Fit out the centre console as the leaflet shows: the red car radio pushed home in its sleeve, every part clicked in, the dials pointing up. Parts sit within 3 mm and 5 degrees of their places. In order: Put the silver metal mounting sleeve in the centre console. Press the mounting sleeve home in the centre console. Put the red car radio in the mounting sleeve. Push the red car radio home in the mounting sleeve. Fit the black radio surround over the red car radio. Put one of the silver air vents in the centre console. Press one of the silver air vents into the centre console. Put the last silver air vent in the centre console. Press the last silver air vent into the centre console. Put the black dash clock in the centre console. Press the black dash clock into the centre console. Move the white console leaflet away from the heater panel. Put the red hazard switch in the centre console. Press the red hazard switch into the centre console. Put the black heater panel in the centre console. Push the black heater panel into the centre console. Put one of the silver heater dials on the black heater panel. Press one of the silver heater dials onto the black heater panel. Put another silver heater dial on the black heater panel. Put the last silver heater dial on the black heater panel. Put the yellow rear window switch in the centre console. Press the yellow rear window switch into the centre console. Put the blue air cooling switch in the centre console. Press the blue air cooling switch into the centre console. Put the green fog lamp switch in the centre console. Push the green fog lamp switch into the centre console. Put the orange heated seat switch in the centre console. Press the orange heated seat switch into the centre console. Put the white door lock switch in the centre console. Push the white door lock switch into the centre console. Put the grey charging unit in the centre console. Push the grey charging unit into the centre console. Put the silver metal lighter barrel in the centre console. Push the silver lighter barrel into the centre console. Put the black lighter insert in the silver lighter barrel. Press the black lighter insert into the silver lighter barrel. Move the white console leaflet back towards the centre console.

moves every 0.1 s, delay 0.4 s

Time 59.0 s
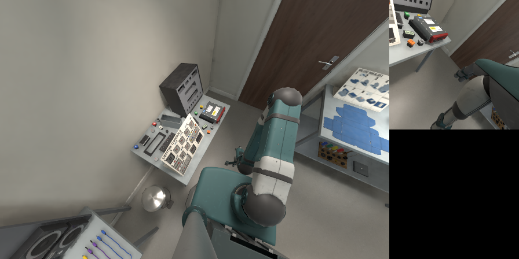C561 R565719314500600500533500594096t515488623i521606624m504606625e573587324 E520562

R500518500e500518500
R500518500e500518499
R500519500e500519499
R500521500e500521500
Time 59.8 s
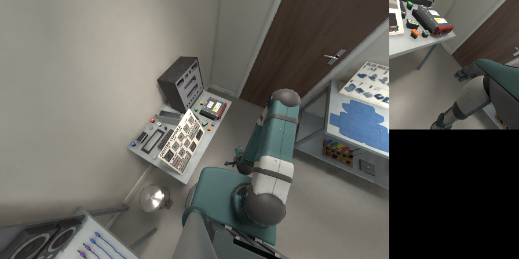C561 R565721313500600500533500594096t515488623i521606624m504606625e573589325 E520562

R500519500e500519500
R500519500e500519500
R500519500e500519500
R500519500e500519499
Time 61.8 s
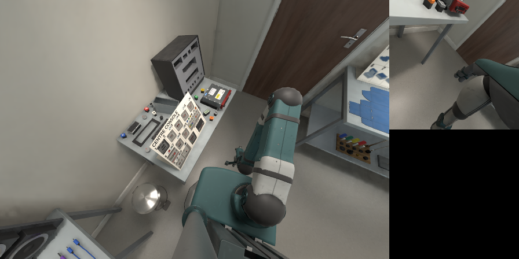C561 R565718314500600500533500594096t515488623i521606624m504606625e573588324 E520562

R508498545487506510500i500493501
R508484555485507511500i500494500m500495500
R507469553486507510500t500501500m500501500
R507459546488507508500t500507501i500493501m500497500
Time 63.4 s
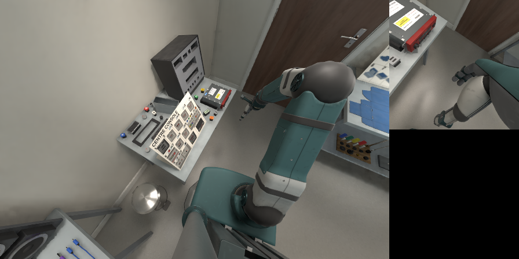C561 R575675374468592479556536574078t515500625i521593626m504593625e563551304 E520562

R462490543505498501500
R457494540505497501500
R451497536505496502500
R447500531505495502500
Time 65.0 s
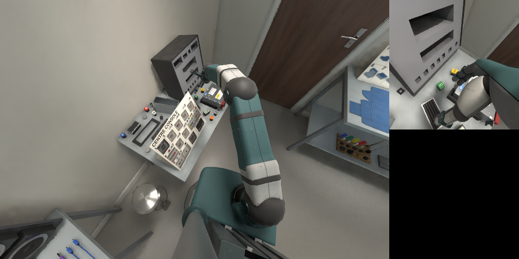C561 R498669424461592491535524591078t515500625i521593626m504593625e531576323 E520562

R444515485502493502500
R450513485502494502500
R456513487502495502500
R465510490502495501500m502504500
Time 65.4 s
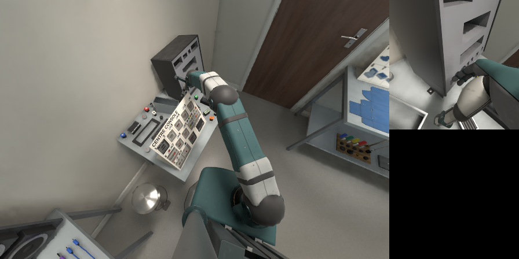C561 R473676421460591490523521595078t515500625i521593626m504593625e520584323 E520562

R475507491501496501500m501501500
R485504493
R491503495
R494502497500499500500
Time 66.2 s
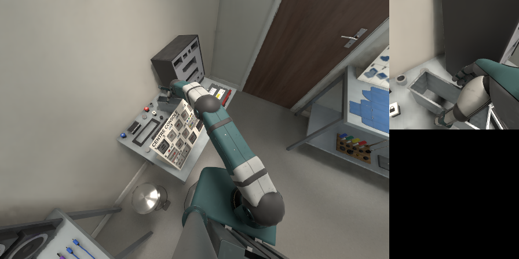C561 R447683413458590488512519598078t515500625i521593626m505593625e507593320 E520562

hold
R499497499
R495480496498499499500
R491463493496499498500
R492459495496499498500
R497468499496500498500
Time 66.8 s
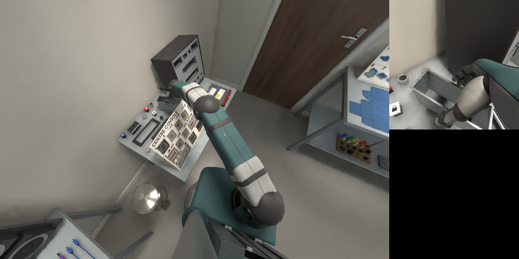C561 R446683412458590488511519598078t515500625i521593626m505593625e507593320 E520562

R504487506497500498500
R509505511500499498500
R512520511502498498500
R512527508503498499500
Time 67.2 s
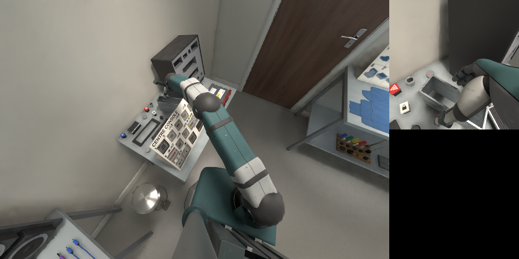C561 R444671410460590484511522597078t515500625i521593626m505593625e506588318 E520562

R511526505503498499500
R510521504
R508515503501499499500
R505510502501499499500
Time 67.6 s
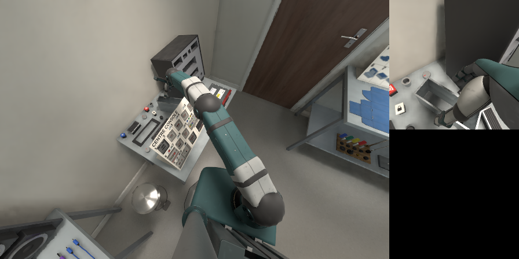C561 R447671414463591482510523597078t515500625i521593626m505593625e507592320 E520562

R502506501501499500500
R502505500
hold
hold
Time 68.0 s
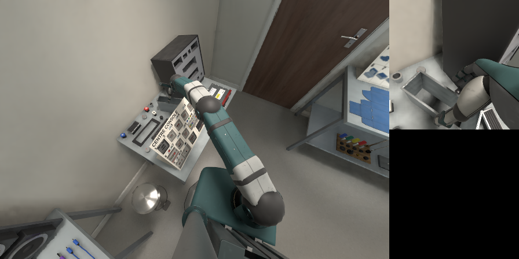C561 R451681415464592484508520598078t515500625i521593626m505593625e508596322 E520562

hold
R498505499
R495510498
R495513498
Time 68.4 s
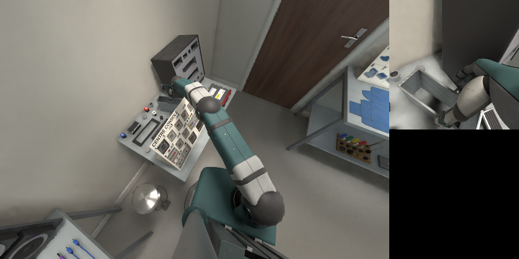C561 R452683416465592485508519598078t515500625i521593626m505593625e509597322 E520562

R495512498
R496512498
R495511498
R496509499
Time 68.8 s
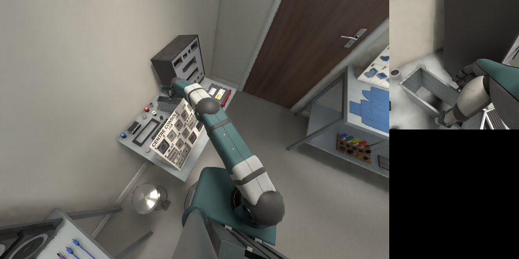C561 R450686415465592484507519598078t515500625i521593626m505593625e508599322 E520562

R498506499500500500500
R499503499
R499502499
R499502500
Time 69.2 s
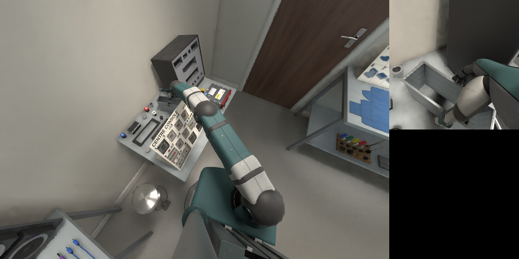C561 R448691414464592484507520598078t515500625i521593626m505593625e507603322 E520562

hold
R500501500
hold
hold
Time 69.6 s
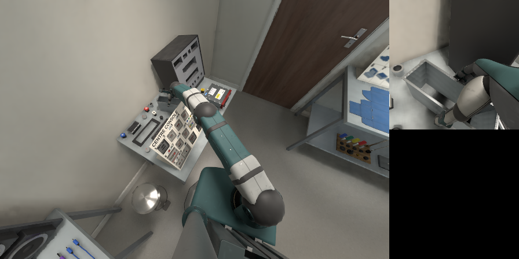C561 R448692414464592484507520598078t515500625i521593626m505593625e507605322 E520562

hold
Rt500510500i500490500m499488500
hold
Rt500510500i500491500m500488500
Rt500509500i500490500m500493500
Rt500502500i500499500m500499500
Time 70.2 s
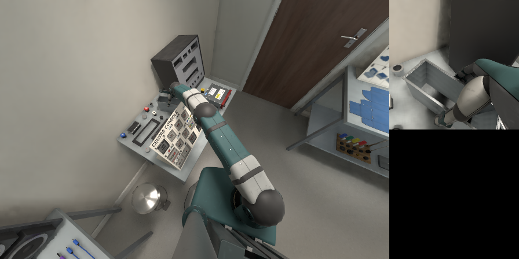C561 R448693414464592484507520598077t515501625i521593626m505593625e507606322 E520562

Rt501513499i500493499m500496499
Rt502524497i500487498m500492498
Rt502527495i499484497m500490497
R500497500t502528494i499480496m500485497
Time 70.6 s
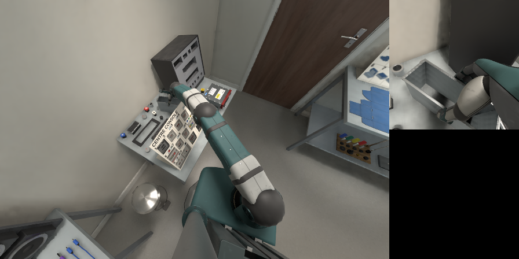C561 R448693414464592484507520598057t515509625i521582626m504582626e507606322 E520562

R500492499i499479496
R500484499m501485497
R501478499t501528494i500480497m501486497
R501474500
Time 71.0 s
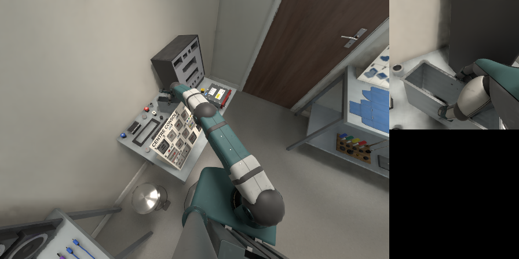C561 R448693414464592484507520598052t516514624i521581625m504581625e507606322 E520562

R500472500
R500478500
R500488499
hold
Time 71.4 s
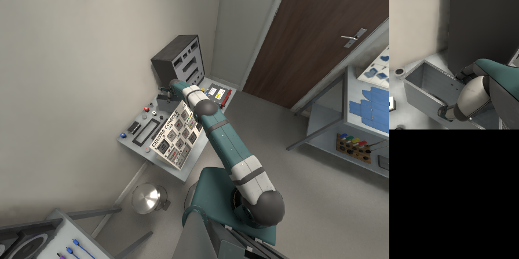C561 R448686414464592484507520598051t516513624i521580625m504580625e507601322 E520562

hold
hold
R485483491504495501500
R470466481507491502500
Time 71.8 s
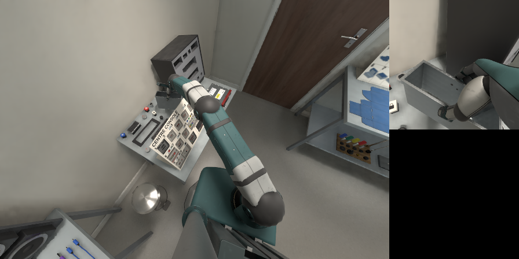C561 R448679414464592484507520598051t515513624i521580625m504580625e507595321 E520562

R465457474509490502500
R468459472508490502500
R471460470508490502500
R471461465508490502500
R472461462508490503500
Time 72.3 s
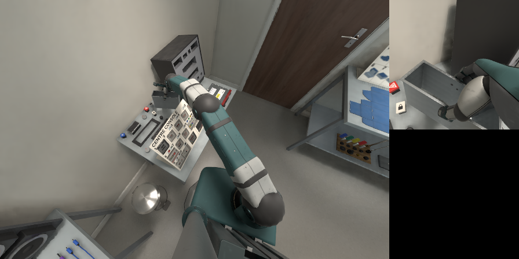C561 R441672410464592487500514599051t515513624i521580625m504580626e505588317 E520562

R474461462508490503500
R477462460508490503500
R480463458508490503500
R483464456508490503500
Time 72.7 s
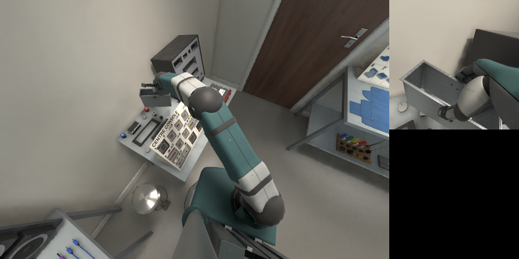C561 R429655398463592493486502599051t515513624i521580625m504580626e503571308 E520562

R485465454508490503500
R488468453508491503500
R490470451508490503500
R494471449508491504500
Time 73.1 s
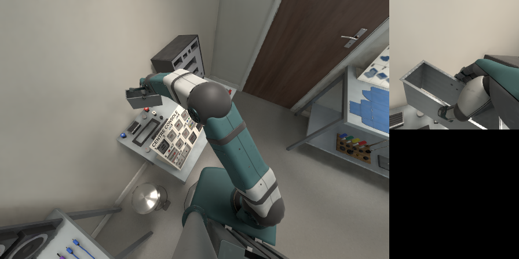C561 R419639382459591499472488595051t515513624i521579625m504580626e504557296 E520562

R497471448509491504500
R500472447509491504500
R501475450508491503500
R501484468504494502500
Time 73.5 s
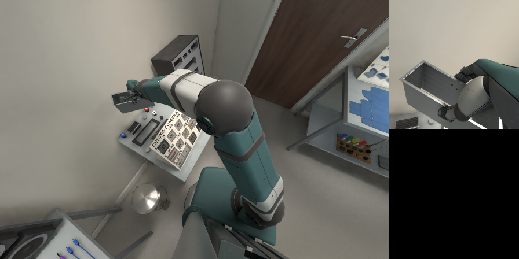C561 R414625363455589505460475588051t515513624i521579625m504580626e509545283 E520562

R500494488501498501500
hold
hold
hold
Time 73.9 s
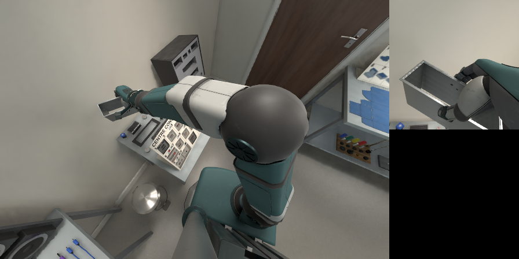C561 R414614342449585510451461578051t515513624i521579625m504580626e518536270 E520562

R500499499
R500499499
hold
R500498499
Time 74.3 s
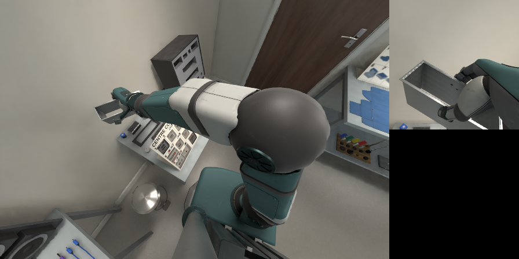C561 R414612339448585510450460577051t515513624i521579625m504580626e519535268 E520562

hold
hold
hold
B500500498
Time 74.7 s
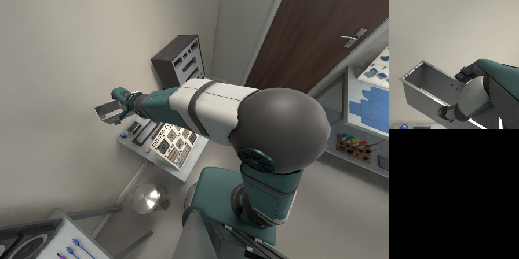C561 R414612338448585510450460577051t515513624i521579625m504580626e519535268 E520562

B500500492
B500500483
B500500472
R501500501 B500500463
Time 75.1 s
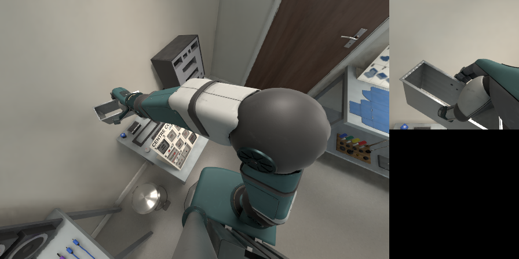C561 R414612338448585510450460577051t515513624i521579625m504580626e519535268 E520562

B500500454
R501499501 B500500447
B500500439
R502499500 B500500434
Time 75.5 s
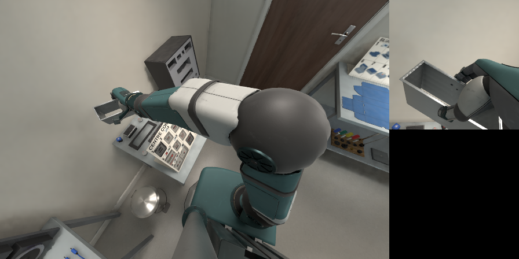C561 R414612338448585510450460577051t515513624i521579625m504580626e519535268 E520562

B500500428
B500500423
B500500420
R501499501 B500500418
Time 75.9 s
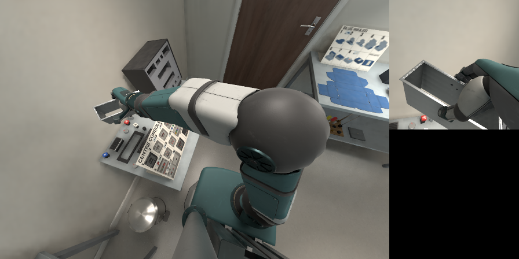C561 R414612339448585510450460577051t515513624i521579625m504580626e518535268 E520562

B500500416
B500500416
B500500417
B500500420
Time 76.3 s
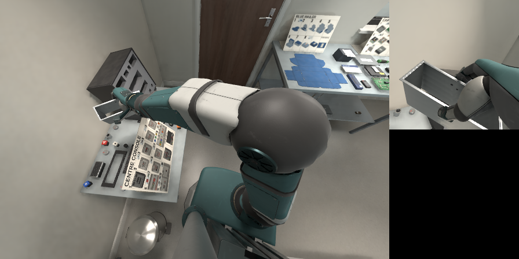C561 R414612339448585510450460577051t515513624i521579625m504580626e518535267 E520562

B500500423
B500500427
B500500432
B500500439
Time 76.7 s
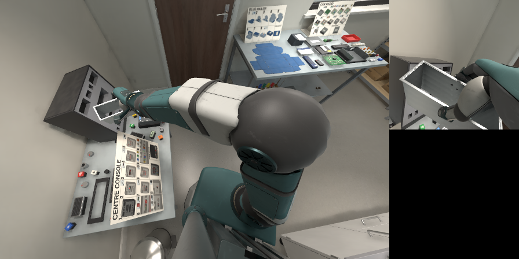C561 R415612339448585510450460577051t515513624i521579625m504580626e518535267 E520562

R500499499 B500500446
B500500454
B500500462
B500500471
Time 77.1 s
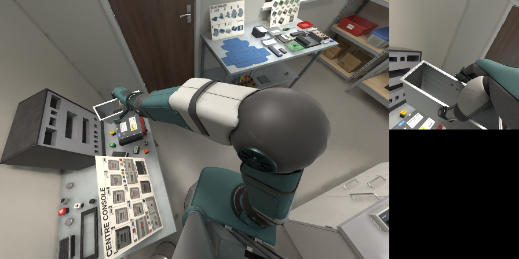C561 R414612339448585510450460577051t515513624i521579625m504580626e518535267 E520562

R500500499 B500500480
B500500490
R500499499 B501500498
B505500504
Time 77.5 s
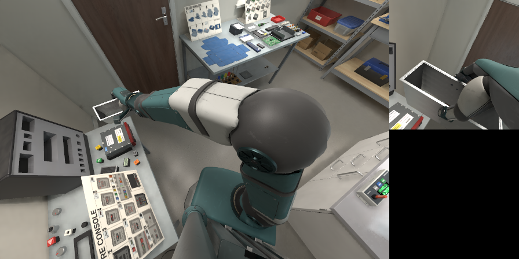C561 R414612339448585510450460577051t515513624i521579625m504580626e519535268 E520562

R500499500 B510500509
B515500513
B519500516
B524500520
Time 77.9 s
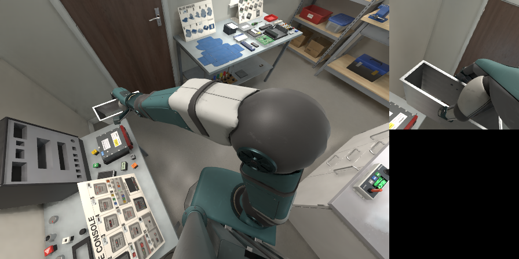C561 R414612338448585510450460577051t515513624i521579625m504580626e519535268 E520562

B529501525
B533501528
R500500500 B537501530
B542501533
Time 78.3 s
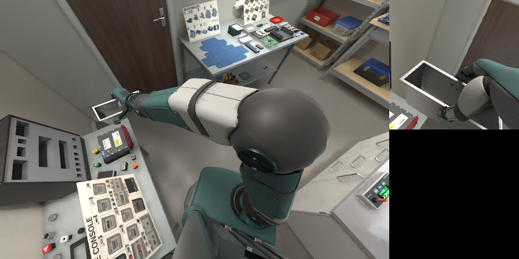C561 R414612338448585510450460577051t515513624i521579625m504580626e519535267 E520562

B546502538
B550502541
R500499499 B553502543
B557502545
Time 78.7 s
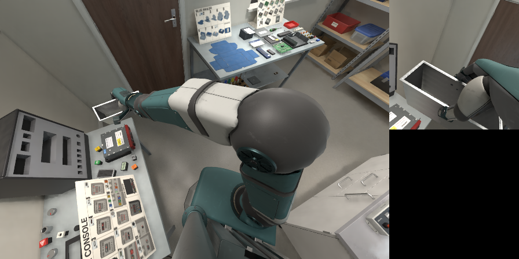C561 R414612338448585510450460577051t515513624i521579625m504580626e519535266 E520562

B560503549
B563503552
B565503553
B568504555
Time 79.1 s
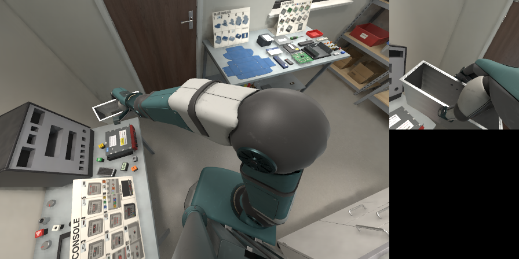C561 R414612338448585510450460577051t515513624i521579625m504580626e519535266 E520562

R500500500 B571504557
Rt503529494 B573504558
R500500501500500500500 B573504558
B575505561
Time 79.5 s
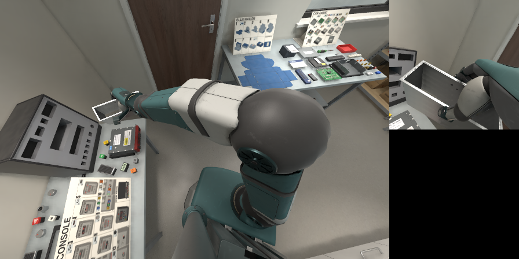C561 R414612338448585510450460577051t515513624i521579625m504580626e518535265 E520562

B576505561
B576505561
B577505561
B577505561
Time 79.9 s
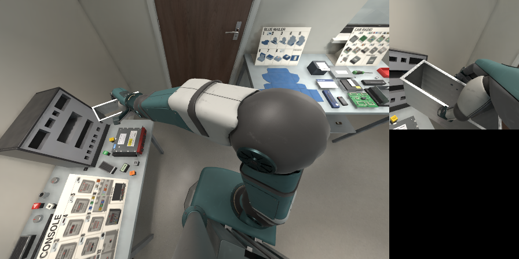C561 R414612338448585510450460577051t516513624i521579625m504579626e518535265 E520562

B577505561
B576505560
B575505560
B573504558
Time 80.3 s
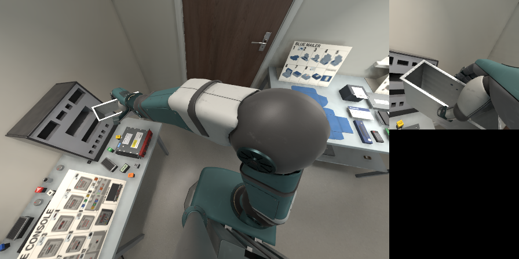C561 R414612338448585510450460577051t516513624i521579625m504579626e518535265 E520562

B572504557
Rt501529494i500482497m500487496 B571504557
B568504555
B566504552
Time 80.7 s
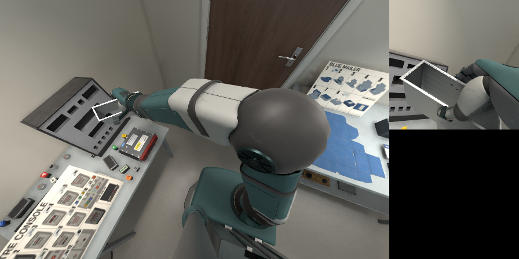C561 R414612338448585510450460577051t516513624i521579625m504579626e518535265 E520562

B564504551
B560503547
B557503543
B554503542
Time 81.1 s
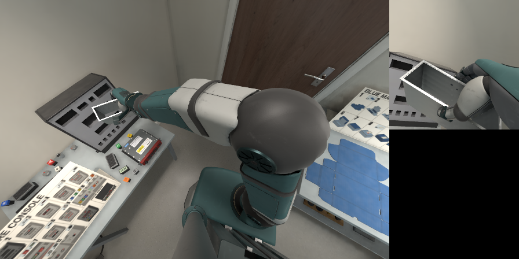C561 R414612338448585510450460577051t516513624i521579625m504579625e518535265 E520562

B551502539
B546502534
B542502531
R500499499t500529494 B538501528
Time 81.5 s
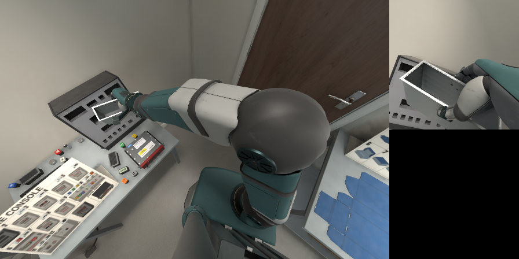C561 R414612338448585510450460577051t516513624i521579625m504579625e518535266 E520562

B534501524
B530501521
B525501517
R501499500 B520500512
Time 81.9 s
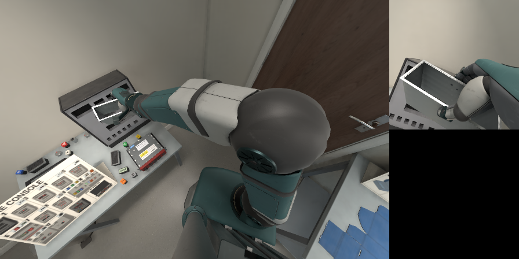C561 R414612338448585510450460577051t516513624i521579625m504579625e519535266 E520562

R501499500 B515500510
B511500508
B506500505
hold
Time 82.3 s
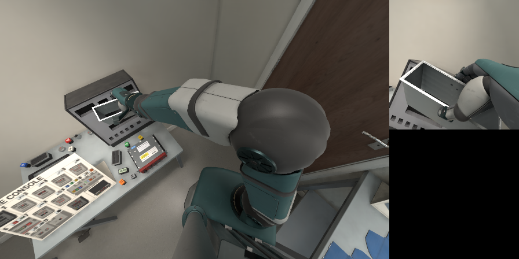C561 R414612338448585510450460577051t515513624i521579625m504579625e519535267 E520562

hold
hold
R492505509506500505500 B500500500
R483512517511499509500
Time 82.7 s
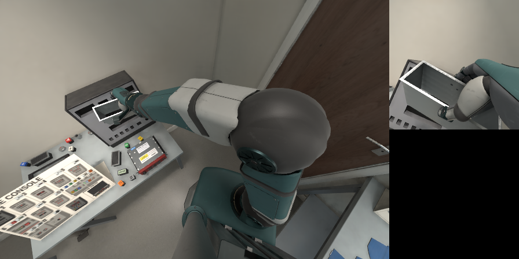C561 R414612338448585510450460577051t515513624i521579625m504579625e519535268 E520562

R479520516513499511500
R481525508513498512500
R485529497514497512500
R488532490514497511500
